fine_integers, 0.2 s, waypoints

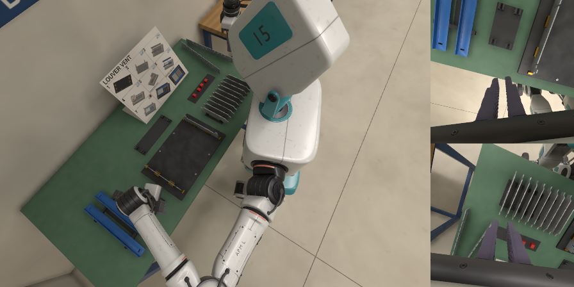R 303 -415 242, 1 0 -100, 9 100 0, 18. L 400 370 153, 0 0 -100, 9 -100 0, 14. Base. Camera 133 359 929, 16 -36 -92, -97 -25 -7
30327,-41464,24242,1473,31268,18,1843,39987,37043,15318,-31348,-1343,-7,1400,0,0,0

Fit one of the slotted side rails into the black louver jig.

30233,-42669,24147,3757,30965,9,1843,39980,37035,15323,-31347,-1340,-11,1400,-11,0,-2
